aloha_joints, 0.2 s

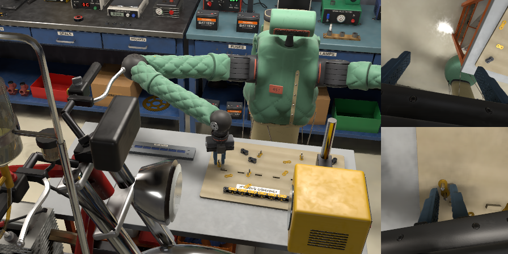R joints 120 59 -114 121 -76 84 45, 648 -282 30, 0 0 -100, -22 98 0, 20. L joints 115 66 -83 106 110 -115 46, 647 427 279, 0 0 -100, 0 -100 0, 110. Torso joints 480. Base. Camera 2142 -201 1342, -79 -11 -60, -12 99 -1
[2.015, 1.143, -1.446, 1.848, 1.916, -2.014, 0.794, 1.00, 2.088, 1.022, -1.997, 2.108, -1.335, 1.458, 0.792, 0.18, 0.480, 0.000, 0.000, 0.000]

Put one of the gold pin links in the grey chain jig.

[2.016, 1.143, -1.446, 1.848, 1.916, -2.014, 0.795, 1.00, 2.083, 1.024, -1.998, 2.110, -1.343, 1.453, 0.793, 0.18, 0.480, 0.000, 0.000, 0.000]
